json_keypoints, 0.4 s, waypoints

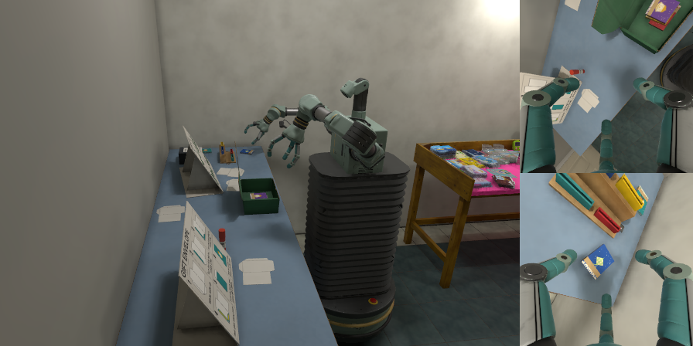R 446 -702 118, 58 -26 -77, 0 -95 31, 95, tips 0 -56 147, 48 27 147, -48 28 147. L 431 239 331, 44 0 -90, -45 -86 -22, 88, tips 0 52 147, 45 -26 147, -45 -26 146. Base. Camera 710 1680 896, -12 -91 -40, -99 13 0
{"right": {"points": [376.0, -670.9, 210.9, 446.1, -647.0, 100.3, 445.9, -756.2, 136.5], "thumb": [0.0, -55.8, 146.9], "index": [47.7, 27.5, 146.8], "middle": [-48.1, 28.0, 146.8]}, "left": {"points": [377.2, 238.5, 438.5, 406.2, 191.9, 318.8, 454.9, 285.6, 343.2], "thumb": [0.0, 52.2, 147.0], "index": [45.2, -25.9, 146.6], "middle": [-45.4, -26.0, 146.4]}, "base": [0.0, 0.0, 0.000]}

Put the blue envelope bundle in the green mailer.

{"right": {"points": [375.8, -697.5, 203.2, 446.6, -675.5, 92.5, 443.9, -785.0, 129.3], "thumb": [0.0, -56.0, 146.9], "index": [48.1, 27.6, 146.8], "middle": [-48.5, 28.1, 146.8]}, "left": {"points": [377.2, 238.7, 438.5, 406.1, 191.9, 318.9, 454.9, 285.7, 343.2], "thumb": [0.0, 52.7, 147.0], "index": [45.4, -26.7, 146.8], "middle": [-45.7, -26.3, 146.5]}, "base": [0.0, -0.1, 0.000]}
